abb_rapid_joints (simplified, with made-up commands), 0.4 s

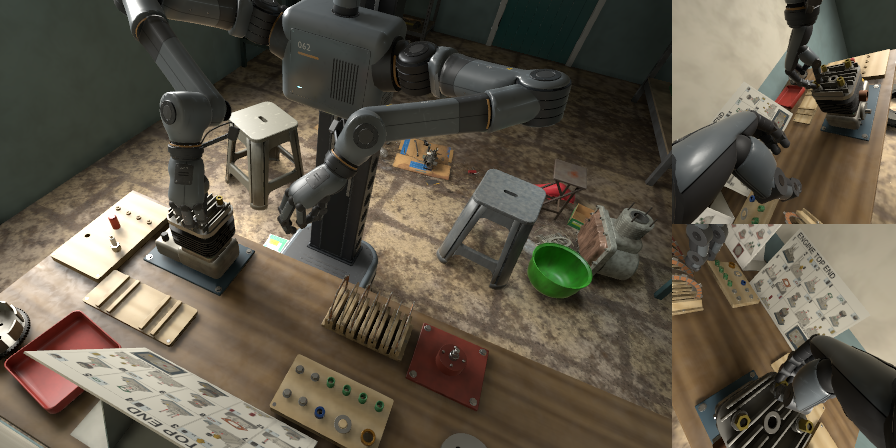R joints 98 62 -99 115 78 -52 54, 566 -72 199, -19 -9 -98, 89 41 -21, 4, tips 17 38 123, 24 57 124, 6 61 124, -13 40 60. L joints 76 90 -76 138 72 -47 40, 505 145 243, 0 0 -100, -83 56 0, 47, tips 17 -15 124, 26 -78 125, 6 -78 125, -13 -40 66. Torso joints 686. Base. Camera 1014 399 832, -65 -24 -72, -43 90 9
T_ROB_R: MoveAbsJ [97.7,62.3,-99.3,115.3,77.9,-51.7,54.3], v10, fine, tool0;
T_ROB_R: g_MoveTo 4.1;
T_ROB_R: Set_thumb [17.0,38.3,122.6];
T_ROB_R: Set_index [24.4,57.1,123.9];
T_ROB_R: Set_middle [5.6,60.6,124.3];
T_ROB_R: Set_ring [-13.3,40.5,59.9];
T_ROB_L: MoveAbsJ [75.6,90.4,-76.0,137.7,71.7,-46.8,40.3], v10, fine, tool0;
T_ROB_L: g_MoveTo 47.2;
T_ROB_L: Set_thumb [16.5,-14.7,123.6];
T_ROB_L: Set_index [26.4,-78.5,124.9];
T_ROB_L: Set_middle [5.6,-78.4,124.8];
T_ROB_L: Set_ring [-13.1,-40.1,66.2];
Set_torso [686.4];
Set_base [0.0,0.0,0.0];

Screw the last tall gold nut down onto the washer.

T_ROB_R: MoveAbsJ [100.9,55.0,-100.5,113.9,75.5,-72.8,109.0], v80, fine, tool0;
T_ROB_R: g_MoveTo 0.0;
T_ROB_R: Set_thumb [22.0,70.4,105.1];
T_ROB_R: Set_index [22.6,40.6,116.5];
T_ROB_R: Set_middle [5.6,40.7,114.3];
T_ROB_R: Set_ring [-13.3,41.5,56.9];
T_ROB_L: MoveAbsJ [75.7,90.3,-76.0,137.7,71.7,-47.0,40.4], v10, fine, tool0;
T_ROB_L: g_MoveTo 47.4;
T_ROB_L: Set_thumb [16.4,-14.9,123.6];
T_ROB_L: Set_index [26.3,-79.2,125.0];
T_ROB_L: Set_middle [5.6,-78.7,124.8];
T_ROB_L: Set_ring [-13.4,-40.0,65.5];
Set_torso [685.5];
